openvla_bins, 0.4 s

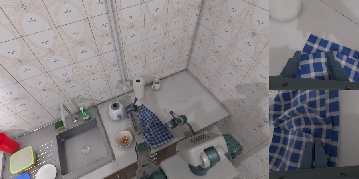R 261 336 1416, -59 43 68, 70 -15 70, 3. L 46 177 1547, 40 4 92, 85 36 -38, 50. Camera 2236, -8 -63 -77

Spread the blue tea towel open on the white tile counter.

128 128 128 128 128 128 5 133 136 144 123 110 109 117
